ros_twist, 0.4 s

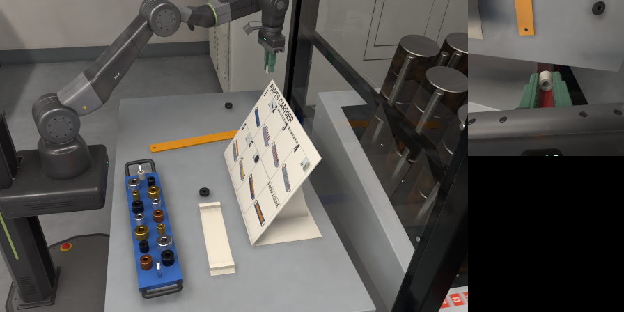R 756 177 219, 0 0 -100, -22 98 0, 18. Base. Camera 370 -1166 824, 16 80 -58, 98 -18 2

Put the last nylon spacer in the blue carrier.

twist: {linear: {x: -0.108, y: -0.178, z: 0.074}, angular: {x: 0.00, y: -0.01, z: -0.39}}
gripper: {position: 0.000}
cmd_vel: {linear: {x: 0.000, y: 0.000}, angular: {z: 0.000}}
